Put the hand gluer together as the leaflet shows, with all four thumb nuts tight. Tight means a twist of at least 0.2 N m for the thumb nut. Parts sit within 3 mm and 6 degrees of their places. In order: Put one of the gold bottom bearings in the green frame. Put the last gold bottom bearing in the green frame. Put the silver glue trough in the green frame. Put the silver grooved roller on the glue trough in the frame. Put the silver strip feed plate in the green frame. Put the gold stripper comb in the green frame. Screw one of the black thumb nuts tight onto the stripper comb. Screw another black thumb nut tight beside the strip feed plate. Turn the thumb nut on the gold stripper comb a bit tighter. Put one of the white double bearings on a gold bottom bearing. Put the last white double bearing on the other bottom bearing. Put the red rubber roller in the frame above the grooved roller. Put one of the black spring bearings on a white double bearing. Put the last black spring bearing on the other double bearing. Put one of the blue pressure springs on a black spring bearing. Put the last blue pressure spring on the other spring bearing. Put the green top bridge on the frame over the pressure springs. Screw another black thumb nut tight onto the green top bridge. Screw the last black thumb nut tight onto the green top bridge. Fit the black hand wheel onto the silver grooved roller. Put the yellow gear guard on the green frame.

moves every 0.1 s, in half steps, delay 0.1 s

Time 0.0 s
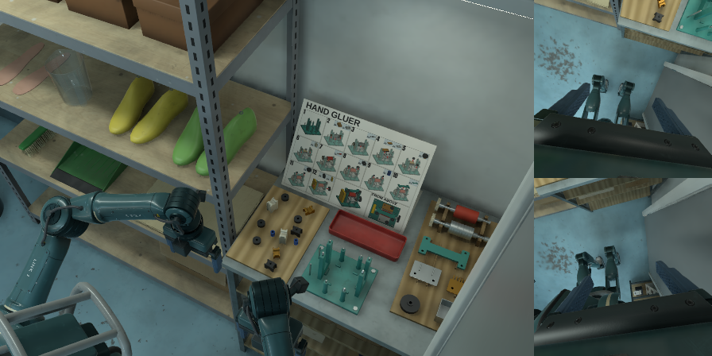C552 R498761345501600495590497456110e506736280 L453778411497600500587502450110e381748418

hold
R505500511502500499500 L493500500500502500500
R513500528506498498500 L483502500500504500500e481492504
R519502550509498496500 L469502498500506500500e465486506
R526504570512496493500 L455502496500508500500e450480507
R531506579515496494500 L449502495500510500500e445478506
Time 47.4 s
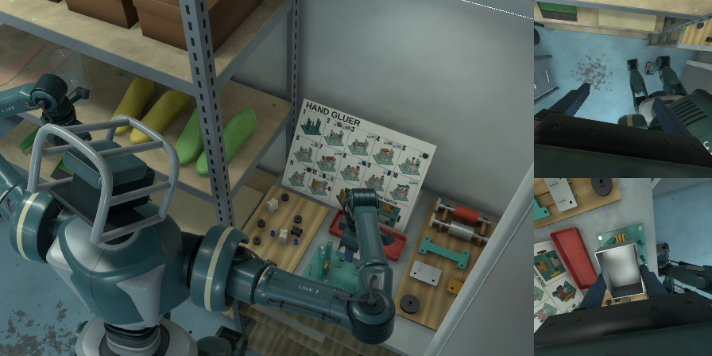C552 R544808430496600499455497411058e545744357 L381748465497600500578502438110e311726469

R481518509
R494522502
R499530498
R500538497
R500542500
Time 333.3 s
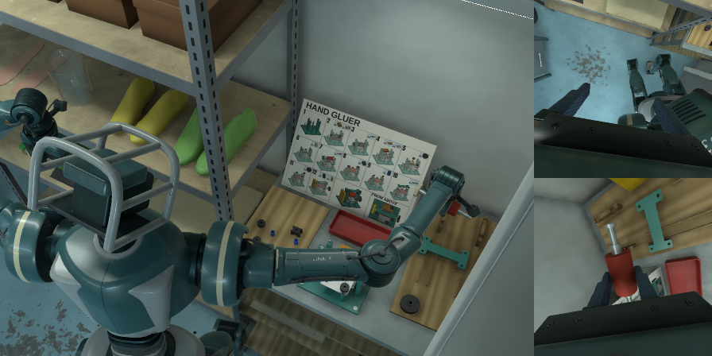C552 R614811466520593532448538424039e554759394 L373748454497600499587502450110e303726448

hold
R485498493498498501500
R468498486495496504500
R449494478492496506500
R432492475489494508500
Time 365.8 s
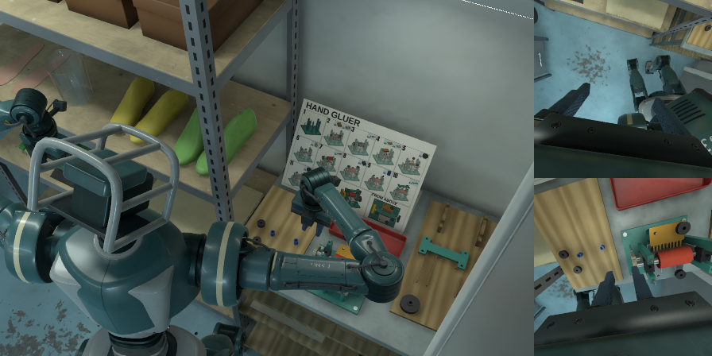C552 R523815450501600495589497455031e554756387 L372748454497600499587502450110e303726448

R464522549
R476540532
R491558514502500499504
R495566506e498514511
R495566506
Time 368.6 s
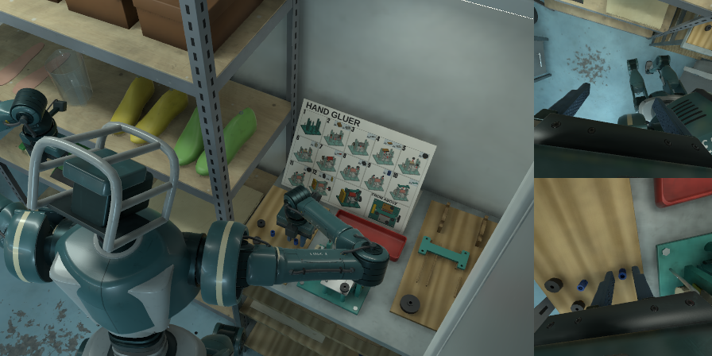C552 R516850460501600496589497455032e551774401 L372748454497600499587502450110e303726448

R500506500
hold
hold
R500500500500500500497
hold
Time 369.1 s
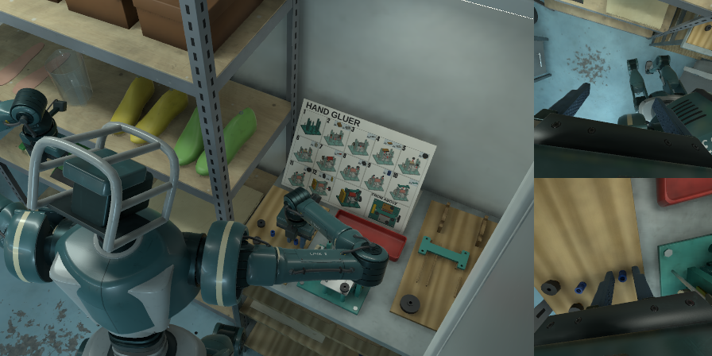C552 R516851460501600496589497455029e551774401 L372748454497600499587502450110e303726448

R500500500500500500497
hold
R500500500500500500497
hold
R500500500500500500497
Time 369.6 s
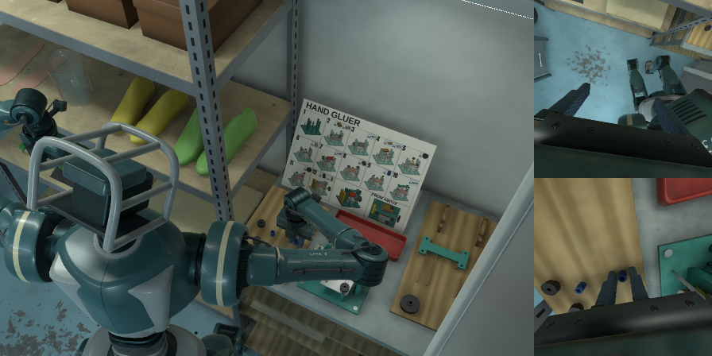C552 R516851460501600496589497455023e551774401 L372748454497600499587502450110e303726448

hold
R500500500500500500497
hold
R500500500500500500497
hold
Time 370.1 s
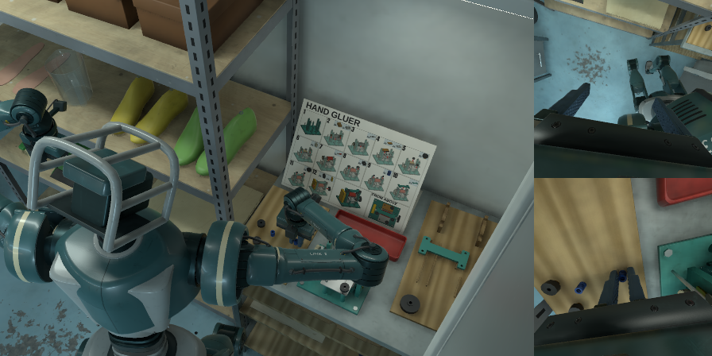C552 R516851460501600496589497455014e551774401 L372748454497600499587502450110e303726448

R500500500500500500497
hold
R500500500500500500497
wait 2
R500484500
R500466500
R502446499
R503432498
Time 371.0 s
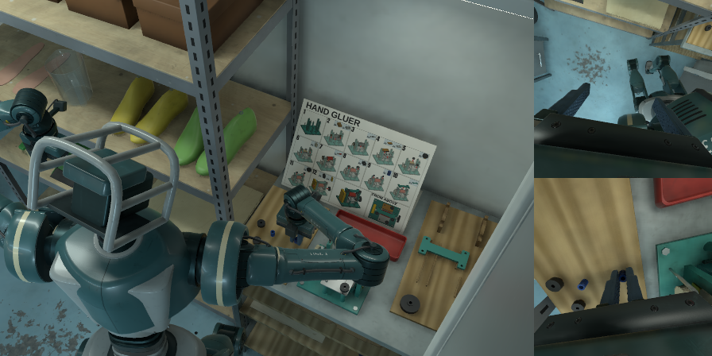C552 R516846460502600496589497455013e552771400 L372748454497600499587502450110e303726448

R504428495
R504428492
R509428491
R511426492498500501500
R513426491
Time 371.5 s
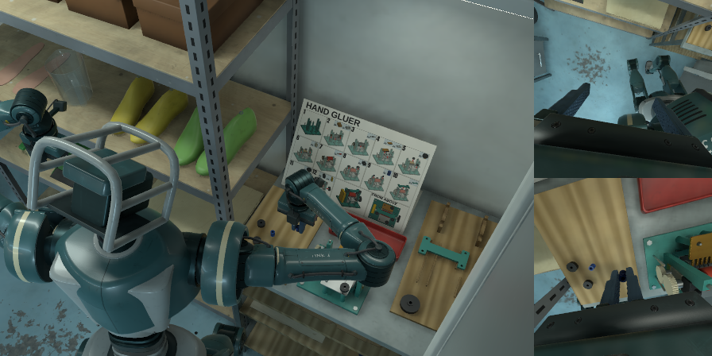C552 R517826458501600496589497455013e553764396 L372748454497600499587502450110e303726448

R515430487
R526444478
R539460469
R549474462
R555482457
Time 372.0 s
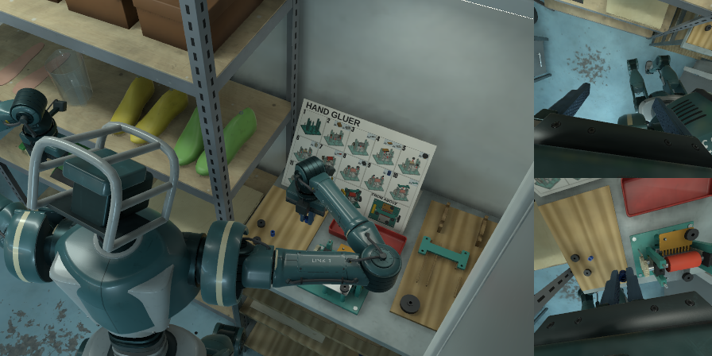C552 R525810452501600495589497455013e554754385 L372748454497600499587502450110e303726448

R556492454
R555500453
R555502450
R554500448
R554502448
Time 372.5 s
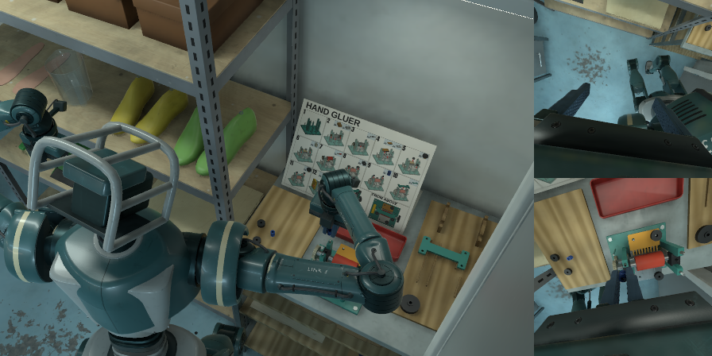C552 R540809439501600495589497455013e549741367 L372748454497600499587502450110e303726448

R555504447e476474451
R558504447
R555508450
R553520457
R545530470
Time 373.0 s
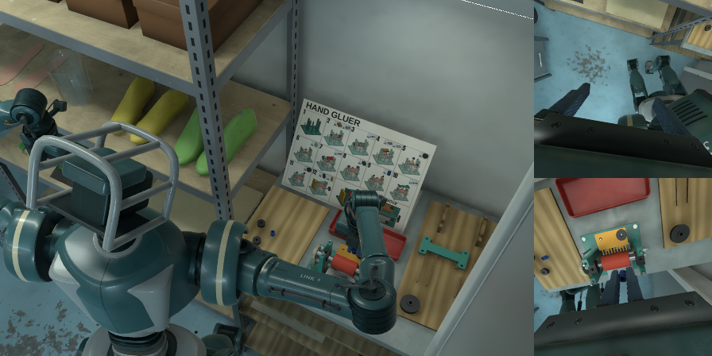C552 R555811425501600495589497455013e543735356 L372748454497600499587502450110e303726448

R528536484
R511536495
R501522502
hold
hold
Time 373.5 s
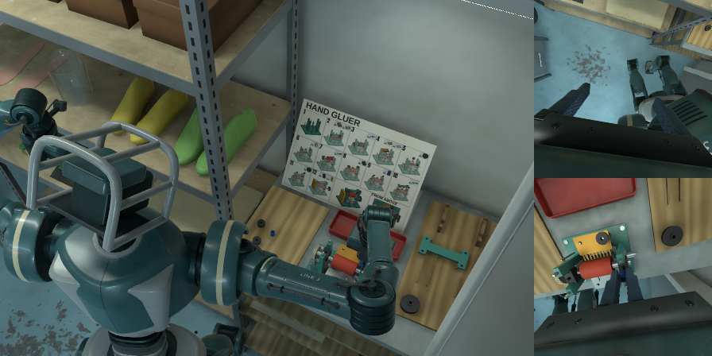C552 R560818423501600495589497455013e544735358 L372748454497600499587502450110e303726448

hold
R499504498
R500508497
R502508496
hold
R502502499
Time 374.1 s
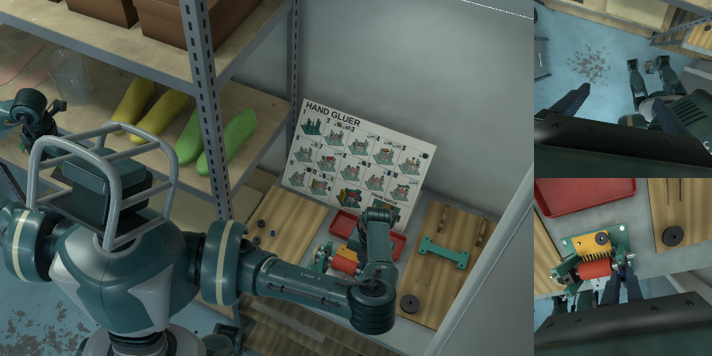C552 R560820422501600495589497455013e544735358 L372748454497600499587502450110e303726448

R501504502
R501506502
R500508500
R500508500
R500506500
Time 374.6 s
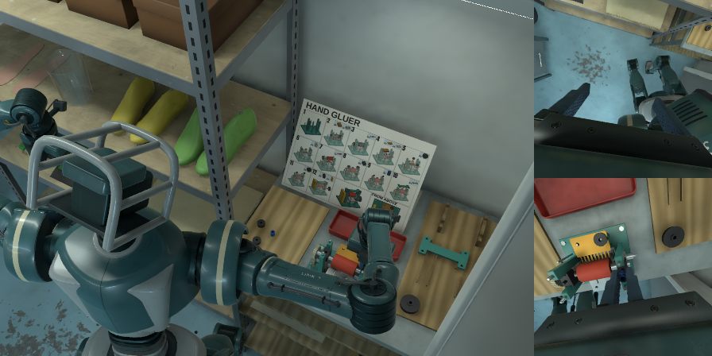C552 R561821422501600495589497455013e544736358 L372748454497600499587502450110e303726448

R500506500
R500506500
R500506500
hold
hold
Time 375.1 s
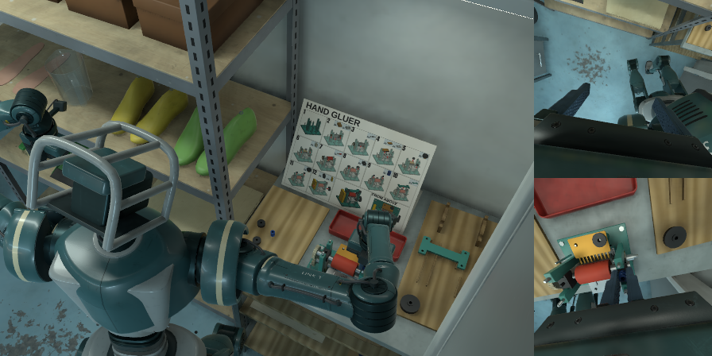C552 R561823422501600495589497455013e544736359 L372748454497600499587502450110e303726448

R500500500
R500502500500500500509
hold
hold
hold
hold
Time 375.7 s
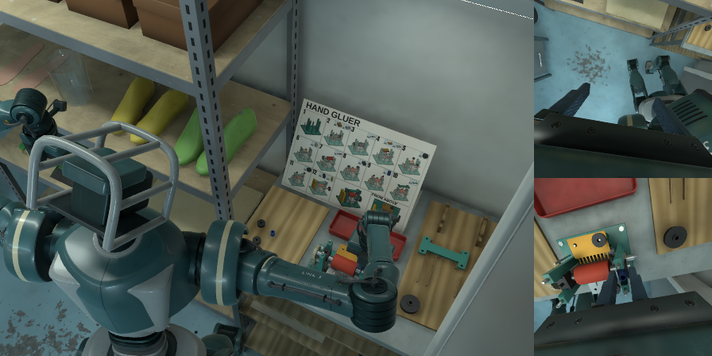C552 R561823422501600495589497455022e545736359 L372748454497600499587502450110e303726448

hold
R502484499
R500466500500500500505
R490452507
R479448518
R464462532e506510508
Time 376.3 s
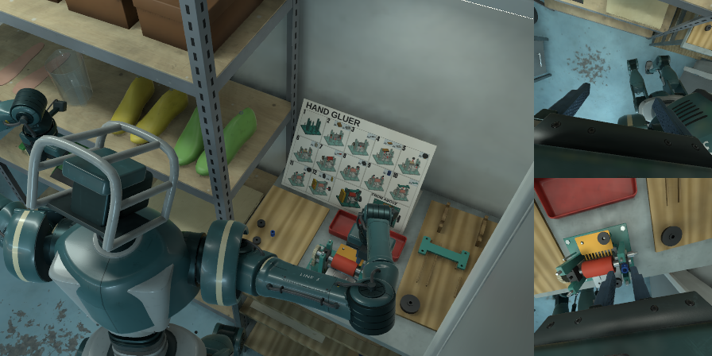C552 R559814424501600495589497455027e543734357 L372748454497600499587502450110e303726448

R449482542
R441494548
R437498546
R435500547500500500505
R435500550500500500503
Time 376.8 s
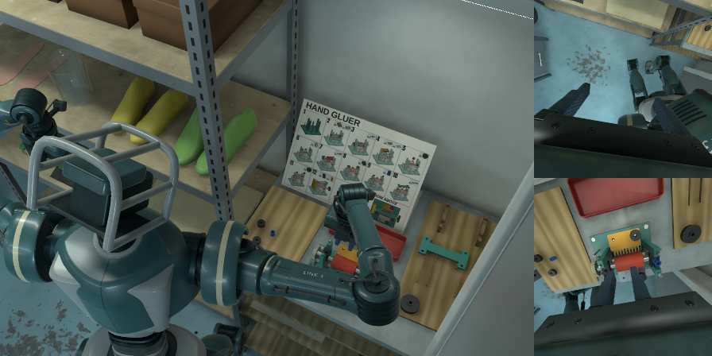C552 R543811436501600495589497455027e548740366 L372748454497600499587502450110e303726448

R436498552
R439500552
R441508548
R439518542
R440528539
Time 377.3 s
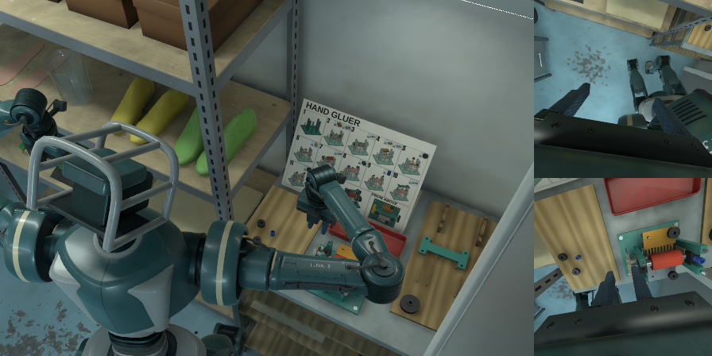C552 R526812449501600495589497455030e554753384 L372748454497600499587502450110e303726448

R440536539
R440536539
R440536539
R440536539
R442540540e481544566
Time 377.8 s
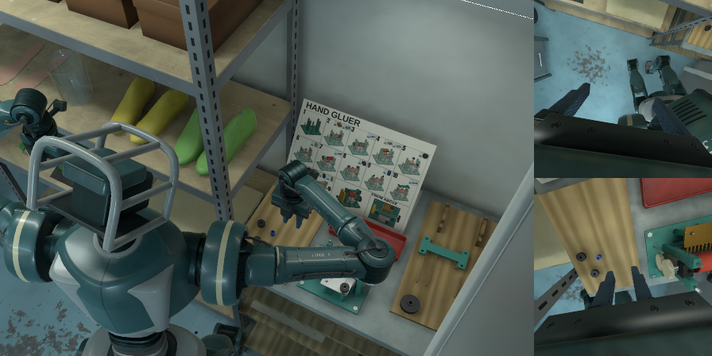C552 R509822460501600495589497455030e552768403 L372748454497600499587502450110e303726448

R452546533
R460552527
R470562520
R477566517
R487558509
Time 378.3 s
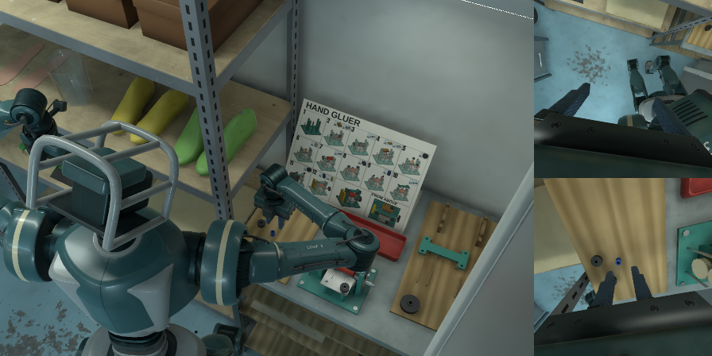C552 R499838467501600495589496455030e546779414 L372748454497600499587502450110e303726448

R494542502
R499522498
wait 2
R500500500
hold
R498506501
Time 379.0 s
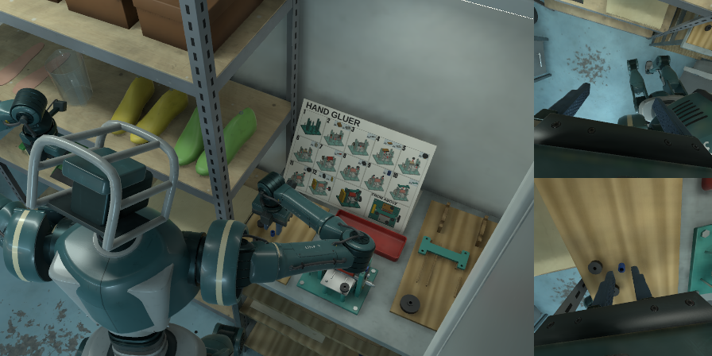C552 R498843467501600495589497455030e546781414 L372748454497600499587502450110e303726448

R498510501
R498512501
R500510503
R500510503
R498512501
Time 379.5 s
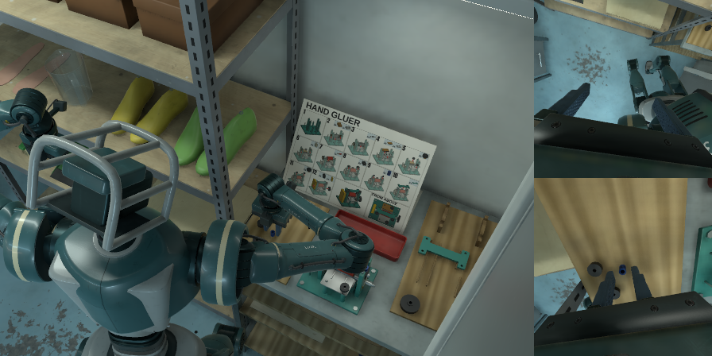C552 R498846468501600495589497455030e545782415 L372748454497600499587502450110e303726448

R498512501
R501512502
R501510502
R500510500
R500510500
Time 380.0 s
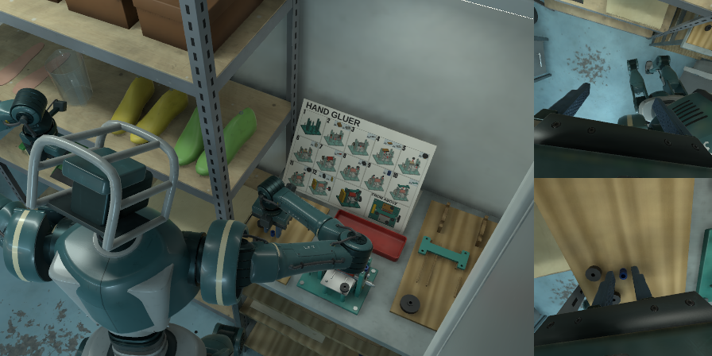C552 R498849468501600495589497455030e544784415 L372748454497600499587502450110e303726448

R500508500
hold
hold
R501500502
hold
R500500500503500500497
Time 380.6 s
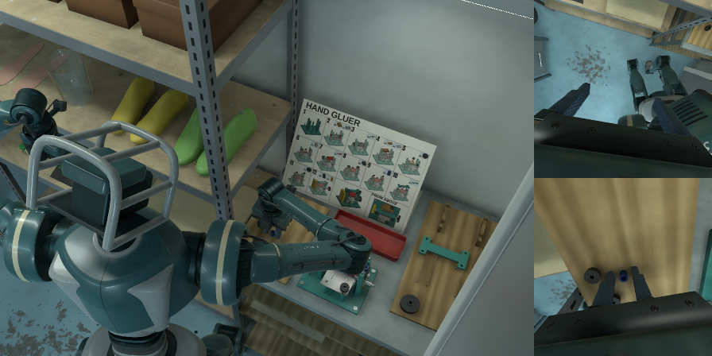C552 R498851468501600495589497455030e544784415 L372748454497600499587502450110e303726448

hold
R500500500500500500497
hold
R500500500500500500497
R500500500
